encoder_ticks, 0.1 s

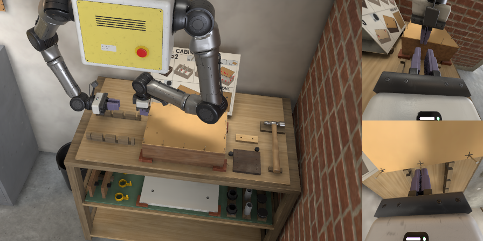R joints -9 18 -65 110 -1 -90 -24, 126 -25 141, 0 -1 -100, -100 0 0, 2. L joints 36 33 -136 83 44 62 161, 134 103 157, 1 -100 4, -100 -1 2, 13. Torso joints 612. Base. Camera -1106 -267 1416, 69 4 -73, 11 -99 5
1942,2249,1313,3295,2036,1020,1773,2,2458,2424,495,2989,2553,2752,3882,13,612,0,0,2048

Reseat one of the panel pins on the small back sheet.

1941,2251,1314,3295,2036,1020,1772,0,2457,2423,496,2989,2553,2752,3882,13,612,0,0,2048
